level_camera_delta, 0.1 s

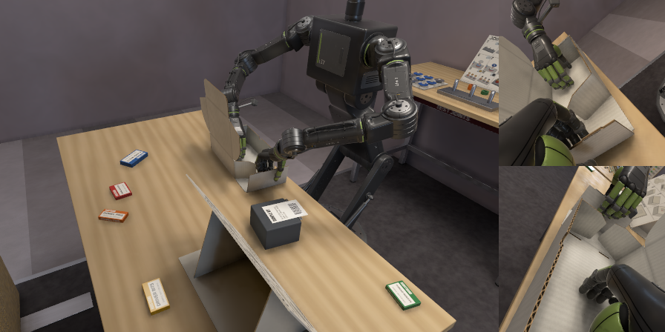R -23 712 1246, -1 100 -1, 28 -1 -96, 73, tips 16 1 124, 21 89 125, 4 89 125, -13 90 122, -28 91 108. L 102 669 1010, -3 100 5, 47 5 -88, 24, tips 15 -27 124, 21 -66 125, 4 -66 125, -13 -67 121, -28 -69 110. Base. Camera 729, 2 53 85, 100 -3 0

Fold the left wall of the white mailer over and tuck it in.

R501519504500500499496t499504501i500501500m500501500r500500500l500500500 L499501500500500500503t500501500i500499500m500499500r500500500l500500500 B500500500
